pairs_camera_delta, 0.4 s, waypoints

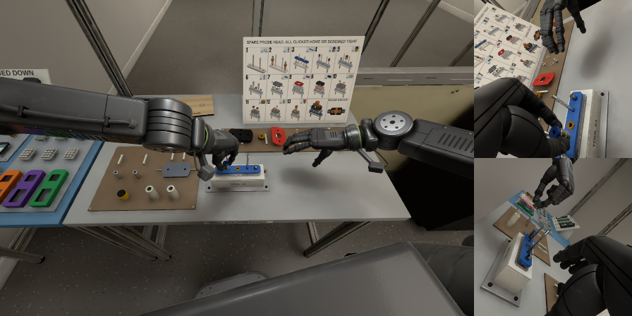R 177 -1 523, -42 48 77, -89 -38 -24, 81, tips 13 -10 103, 18 89 104, 3 90 105, -11 90 102, -24 88 86. L -26 14 461, -2 60 80, -73 54 -42, 3, tips 13 -27 104, 14 -49 105, 6 -37 54, -8 -33 50, -17 -32 45. Base. Head -13 53. Camera 535, 0 -59 -80

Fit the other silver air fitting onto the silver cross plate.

R: position x=+0 y=+0 z=+0 thumb thumb_x=+0 thumb_y=+0 thumb_z=+0 index index_x=+0 index_y=+0 index_z=+0 | L: position x=+76 y=-10 z=+50 rotation rx=+0.4 ry=+0.4 rz=-0.4 grip=-3 thumb thumb_x=+2 thumb_y=-17 thumb_z=-7 index index_x=+2 index_y=+16 index_z=-7 middle middle_x=+0 middle_y=+0 middle_z=+0 ring ring_x=+0 ring_y=+0 ring_z=+0 little little_x=+0 little_y=+0 little_z=+0 | base forward=+0 left=+0 turn_left=+0.0 | head pan=+0.1 tilt=-0.1
